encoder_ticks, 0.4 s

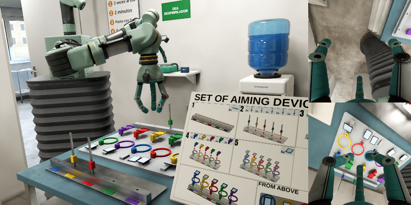R joints 63 80 -50 93 -142 128 4, 403 -562 191, 1 -3 -100, -76 64 -3, 33, tips 0 -24 146, 22 13 146, -21 13 147. L joints 110 23 -89 102 -109 116 -49, 449 63 307, 0 0 -100, 0 -100 0, 142, tips 0 82 147, 71 -41 147, -71 -41 147. Torso joints 425. Base. Camera 366 -1468 407, 5 98 -21, 100 -6 -6
2761,2963,1479,3103,437,3509,2095,33,0,-24,146,22,13,146,-21,13,147,3305,2310,1033,3204,811,3371,1488,142,0,82,147,71,-41,147,-71,-41,147,425,0,0,2048

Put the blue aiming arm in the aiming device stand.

2928,2782,1330,2984,367,3535,2135,33,0,-24,147,21,12,147,-21,13,147,3305,2310,1034,3206,812,3371,1489,142,0,82,147,71,-41,147,-71,-41,147,425,0,0,2048
